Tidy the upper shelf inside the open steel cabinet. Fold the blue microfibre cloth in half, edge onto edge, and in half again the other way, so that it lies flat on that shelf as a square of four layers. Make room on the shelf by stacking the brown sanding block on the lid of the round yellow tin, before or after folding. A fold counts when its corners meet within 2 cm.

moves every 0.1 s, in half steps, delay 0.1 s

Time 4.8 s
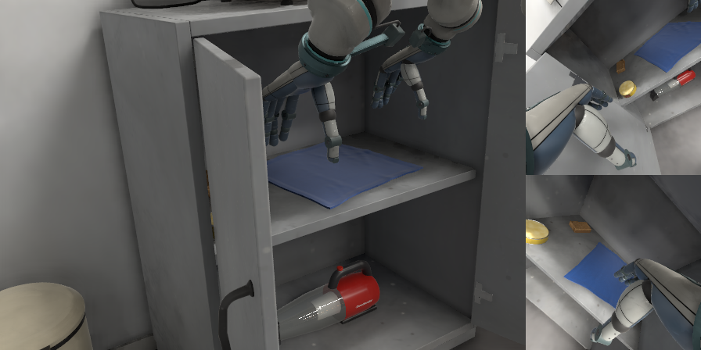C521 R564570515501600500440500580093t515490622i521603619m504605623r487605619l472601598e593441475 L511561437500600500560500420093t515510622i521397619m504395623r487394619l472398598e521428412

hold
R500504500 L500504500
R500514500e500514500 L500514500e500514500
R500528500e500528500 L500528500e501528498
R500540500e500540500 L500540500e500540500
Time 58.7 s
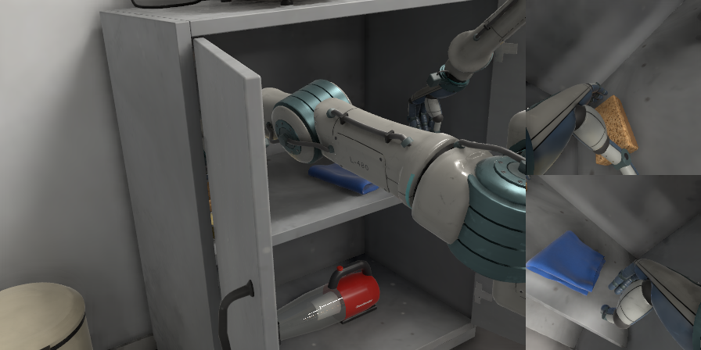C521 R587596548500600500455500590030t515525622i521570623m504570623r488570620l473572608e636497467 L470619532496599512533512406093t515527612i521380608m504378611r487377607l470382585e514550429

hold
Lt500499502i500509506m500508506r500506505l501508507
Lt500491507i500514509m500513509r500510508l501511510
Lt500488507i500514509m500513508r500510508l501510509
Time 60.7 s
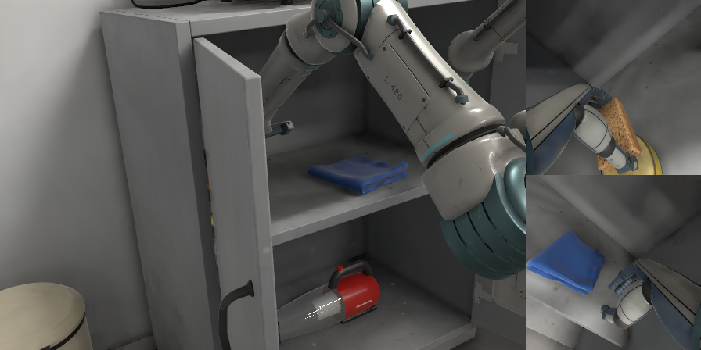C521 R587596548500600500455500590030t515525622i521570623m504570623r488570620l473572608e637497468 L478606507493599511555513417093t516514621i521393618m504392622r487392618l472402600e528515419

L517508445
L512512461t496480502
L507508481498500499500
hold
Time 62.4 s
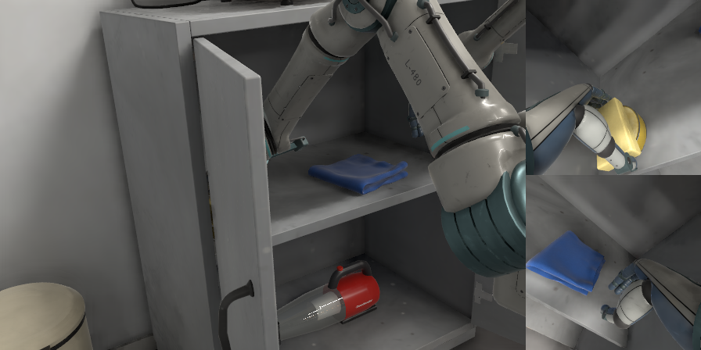C521 R587596548500600500455500590030t515525622i521570623m504570623r488570620l473572608e636497468 L481610497492599511560514421093t515514621i522392617m504391621r487390618l472402600e535510417

Lt500508495i500491493m500490493r500489492l500486490
Lt499512494i500489491m500490493r500489492
Lt498508497r500493494
Lt500503498i500498498m500498498l500495495
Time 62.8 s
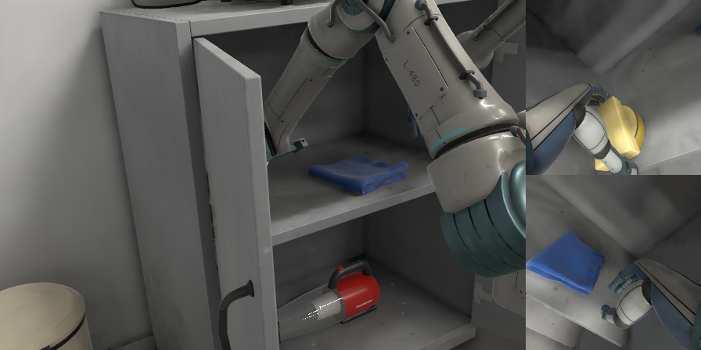C521 R587596548500600500455500590030t515525622i521570623m504570623r488570620l473572608e636497467 L481611497492599510560512421093t515523616i522383611m504382615r487380611l472390593e535510417

Lt501499500i500502501r500501500
hold
L502486499
L504464501
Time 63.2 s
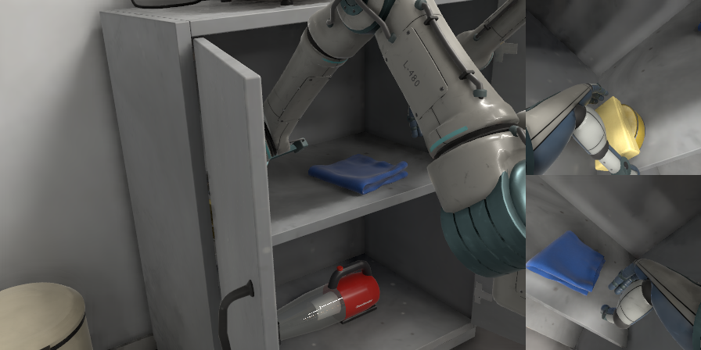C521 R587596548500600500455500590030t515525622i521570623m504570623r488570620l473572608e636497467 L481611497493599510560512421093t515525615i522381609m504380613r487379610l471385588e535510417

L512450499
L523446493498500499500
L545454483495500497500
L573466473492500494500
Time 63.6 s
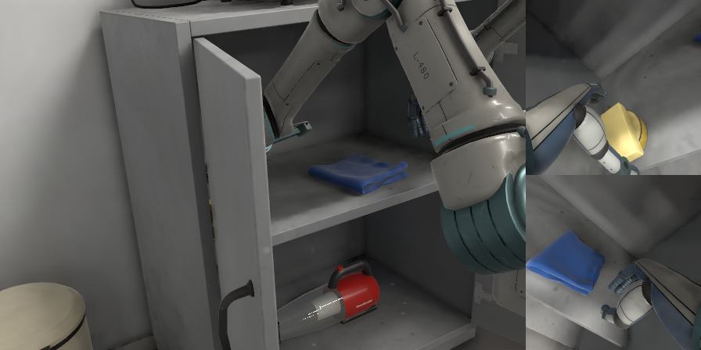C521 R587596548500600500455500590030t515525622i521570623m504570623r488570620l473572608e636497468 L485601496493599509560511421093t515525615i521382609m504380613r487379610l471385588e542503412

L589476468490500493500
L591482468490500493500
L577486472492500494500
L557490480494500493500
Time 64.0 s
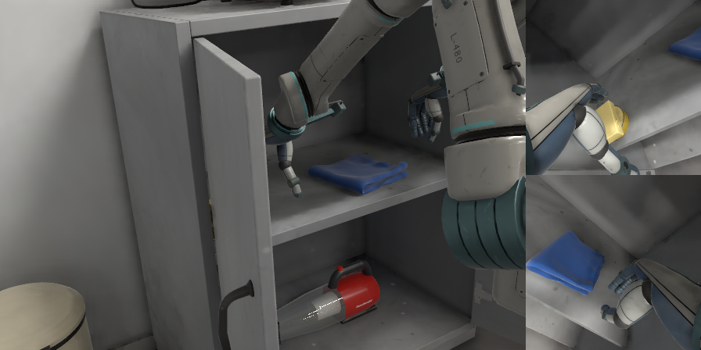C521 R587596548500600500455500590030t515525622i521570623m504570623r488570620l473572608e636497468 L503596489498600503561504421093t515525615i522382609m504380613r487379610l471385588e556498406

L534494488494500495500
hold
L502500499
hold
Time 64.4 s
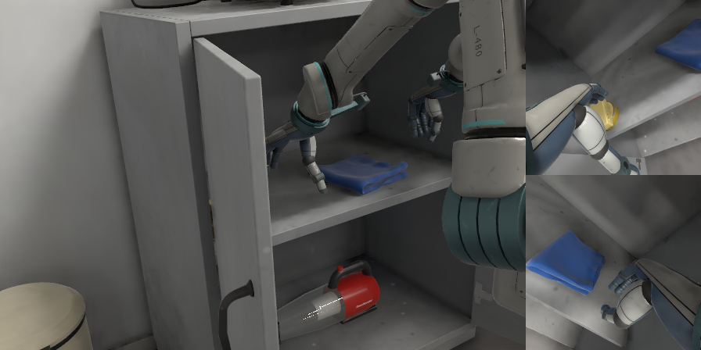C521 R587596548500600500455500590030t515525622i521570623m504570623r488570620l473572608e636497467 L510594487500600500561500421093t515525615i522382609m504380613r487379610l471385588e559497404

hold
R488508516
R473516535
R460524549
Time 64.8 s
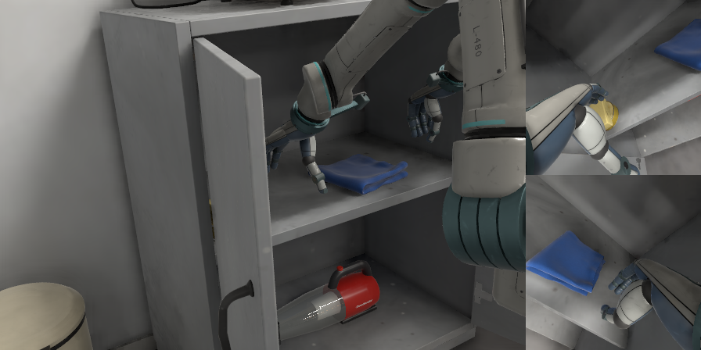C521 R586596549500600500455500590030t515525622i521570623m504570623r488570620l473572608e636498469 L510594487500600500561500421093t515525615i522382609m504380613r487379610l471385588e559497404

R453528559
R450530564
R452530564
R453528559
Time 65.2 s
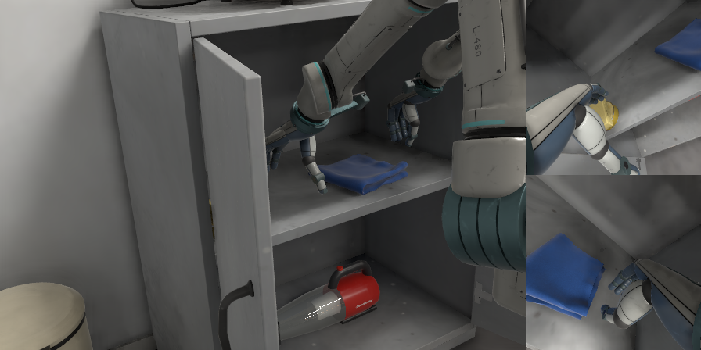C521 R576602561500600499455501589030t515525622i521570623m504570623r488570620l473572608e628507480 L510594487500600500561500421093t515525615i522382609m504380613r487379610l471385588e559497404

R455526554
R467520543
R477512529
R489504513
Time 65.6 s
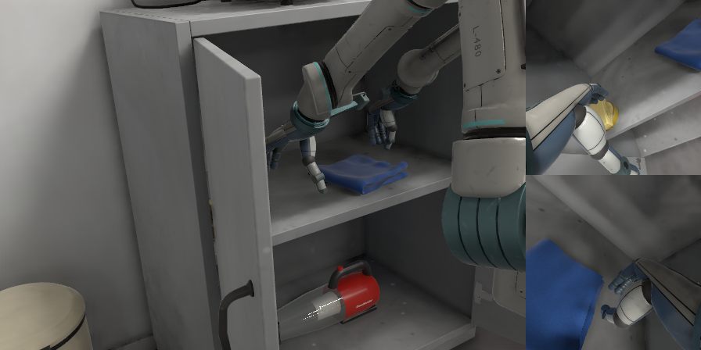C521 R567608573501600499455501589030t515525622i521570623m504570623r488570620l473572608e622518489 L510594487500600500561500421093t515525615i522382609m504380613r487379610l471385588e559497404

hold
R498500501
hold
R500504500
R499520502
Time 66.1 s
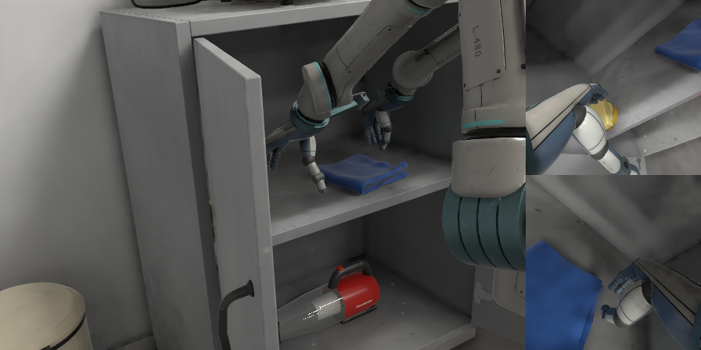C521 R566608575500600500455500589030t515525622i521570623m504570623r488570620l473572608e621520490 L510594487500600500561500421093t515525615i522382609m504380613r487379610l471385588e559497404

R495536504
R493538504
R495532504
R496526501
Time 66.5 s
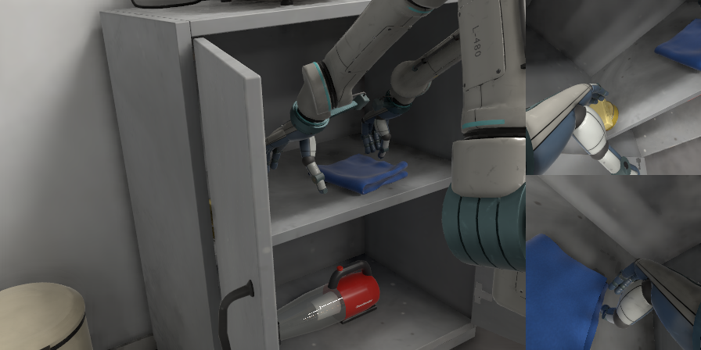C521 R565614575500600500455500589030t515525622i521570623m504570623r488570620l473572608e619524491 L510594487500600500561500421093t515525615i522382609m504380613r487379610l471385588e559497404

R498524501
R496514501
R492504502
R490502501t500501500
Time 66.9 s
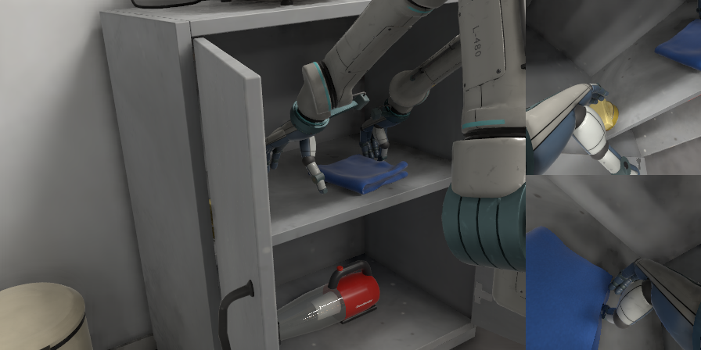C521 R564619576500600500455500589030t515524622i521570623m504570623r488570620l473572608e617527492 L510594487500600500561500421093t515525615i522382609m504380613r487379610l471385588e559497404

R490502501i501500500
R490502501t500501500
R490502501
hold
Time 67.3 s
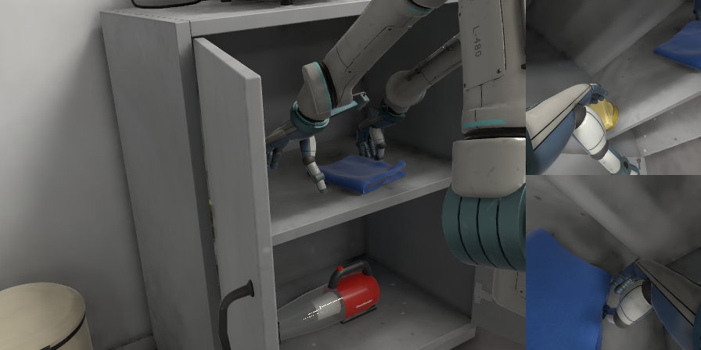C521 R562619576500600500455500589030t515525622i521570623m504570623r488570620l473572608e615528492 L510594487500600500561500421093t515525615i522382609m504380613r487379610l471385588e559497404

R498502501
Ri500501501
hold
R500498500
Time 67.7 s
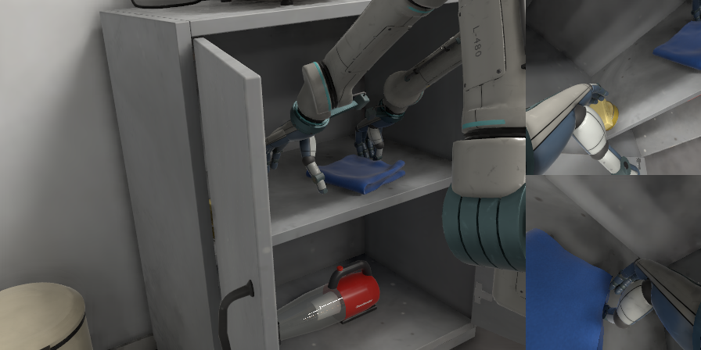C521 R561619576500600500455500589030t515525622i521570623m504570623r488570620l473572608e615528492 L510594487500600500561500421093t515525615i522382609m504380613r487379610l471385588e559497404

R502486501
R502474501
R502468501i499500499
R502468501
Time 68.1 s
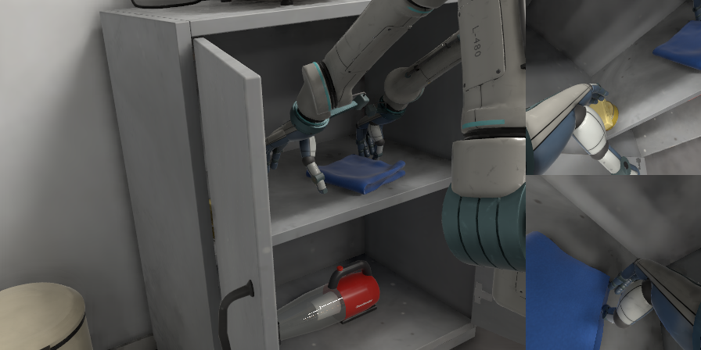C521 R562615576500600500455500589030t515525622i521571624m504570623r488570620l473572608e616525491 L510594487500600500561500421093t515525615i522382609m504380613r487379610l471385588e559497404

R502482499
R500494500
hold
hold
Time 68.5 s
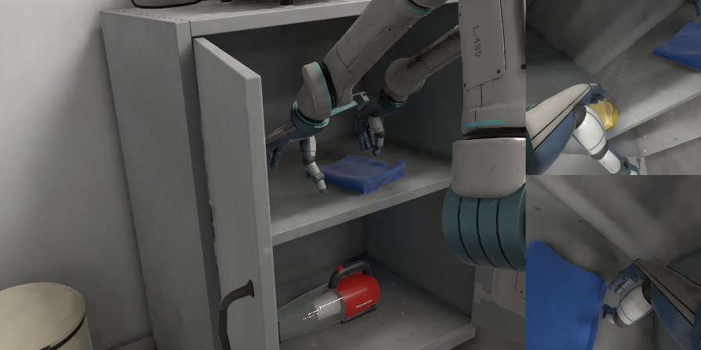C521 R562612576500600500455500589030t515525622i521570623m504570623r488570620l473572608e617524491 L510594487500600500561500421093t515525615i522382609m504380613r487379610l471385588e559497404

R497500497500492500500t500493500i500506500m500507500r500507500l500507499
R496500493500484500500t500492500i500507500r500508500
R495498491500476500500l500506499
R490496488500468500500e553518524
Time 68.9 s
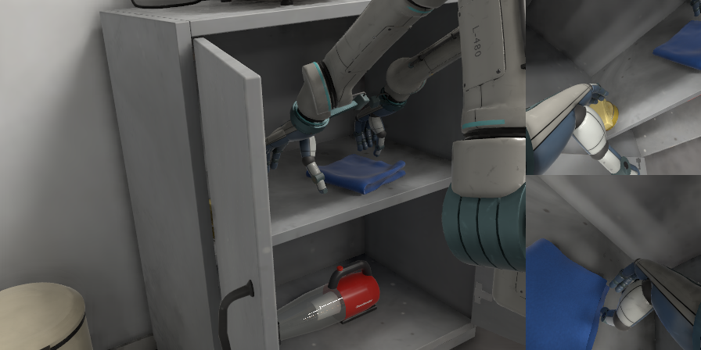C521 R561612575500600500446500584043t515519622i521577623m504577623r488577620l472579607e621525493 L510594487500600500561500421093t515525615i522382609m504380613r487379610l471385588e559497404

R490496486500464500500e555524526
R492496488501464502500e550526523
R492498486501462502500e543530521
R492498488500462500500
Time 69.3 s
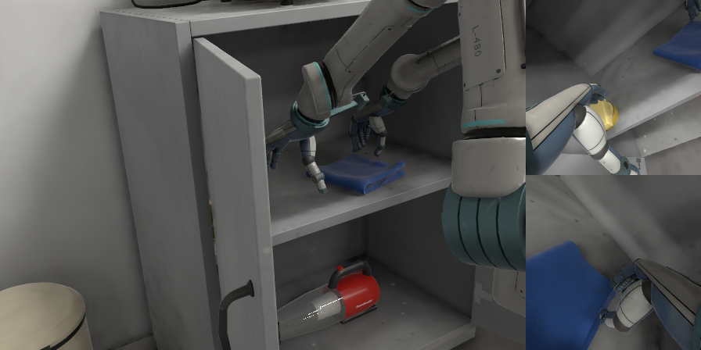C521 R559611572500600500427500569044t515518622i521577623m504577623r488578620l472580607e630529497 L510594487500600500561500421093t515525615i522382609m504380613r487379610l471385588e559497404

R492496488498462501500
R490496486499462502500
R492498486501464502500
R492498486500464500500
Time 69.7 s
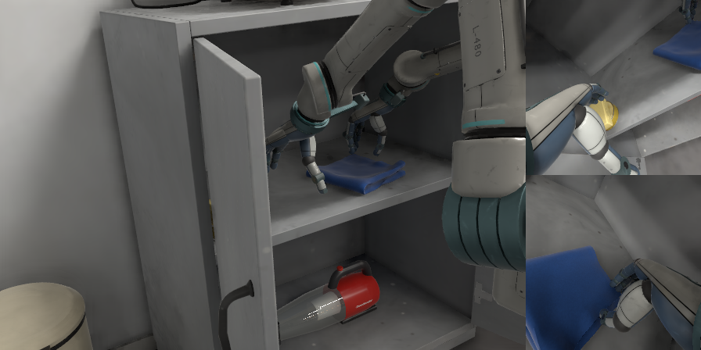C521 R557611569500600500411500545044t515518622i521577623m504577623r488578620l472580607e636536501 L510594487500600500561500421093t515525615i522382609m504380613r487379610l471385588e559497404

R489498484500462500500
R490498486500462500500
R490498486500462500500
R489498484500462500500
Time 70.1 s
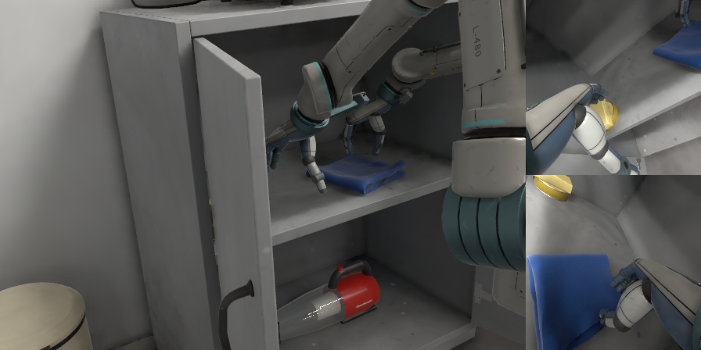C521 R555610566500600500401500515044t515518622i521577623m504577623r488578620l472580607e635544503 L510594487500600500561500421093t515525615i522382609m504380613r487379610l471385588e559497404

R492500486500464500500
R492502486500464500500
R489508484498464501500
R487512483498466501500
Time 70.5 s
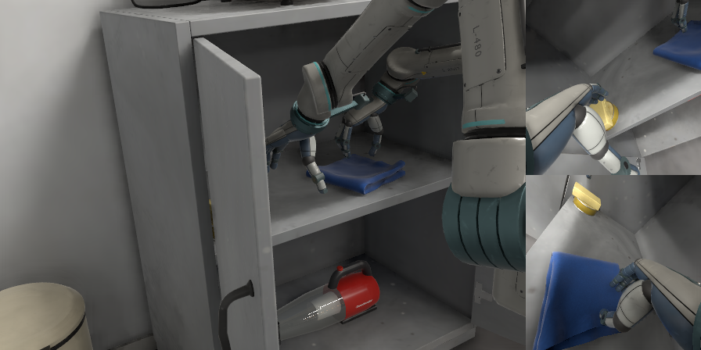C521 R553611562500600500401500487044t515518622i521577623m504577623r488578620l472580607e630549503 L510594487500600500561500421093t515525615i522382609m504380613r487379610l471385588e559497404

R489516484500472500500
R493518490500482500500
R496522495500490500500
R497524497
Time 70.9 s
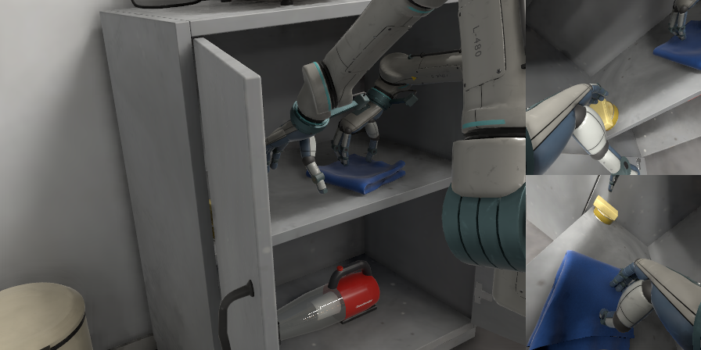C521 R551614560499600500404499472044t515518622i521577623m504577623r488578620l472580607e625553503 L510594487500600500561500421093t515525615i522382609m504380613r487379610l471385588e559497404

R500516500
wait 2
Rm500501500
hold
R500504500
R500508500
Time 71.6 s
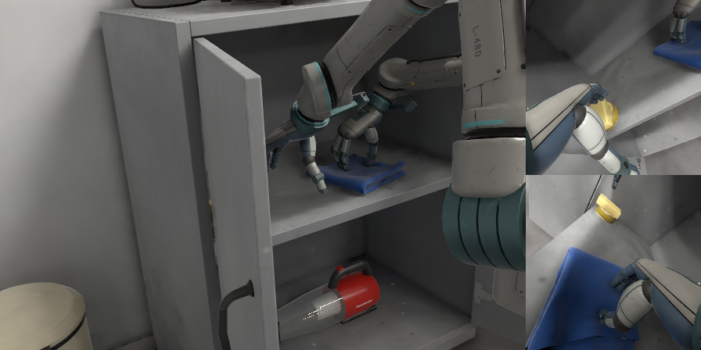C521 R551616560499600500404499472045t515518622i521577623m504578623r488578620l472580607e624555503 L510594487500600500561500421093t515525615i522382609m504380613r487379610l471385588e559497404

hold
Rm501501501
R500504500i501500500
hold
Rt501500500
R502504499499508502500m500501500
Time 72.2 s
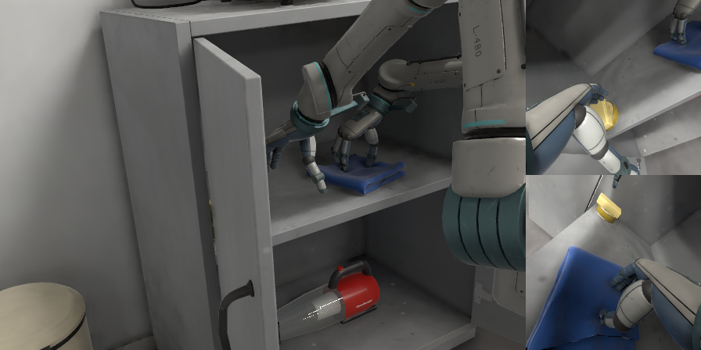C521 R551617560499600500404499472044t515518622i521577623m505578623r488578620l472580607e624555503 L510594487500600500561500421093t515525615i522382609m504380613r487379610l471385588e559497404

R506504498497516505500
R508504500499524504500t501499501i500501501
R510504499499532502500m499500500
R512504497498536501500
